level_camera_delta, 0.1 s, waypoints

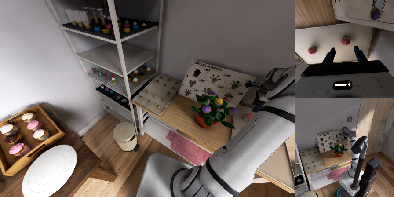R 698 507 395, 17 98 -12, 58 0 82, 62. Base. Camera 641, 0 74 68, 100 0 0

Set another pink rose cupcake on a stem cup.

R509523498501499501500
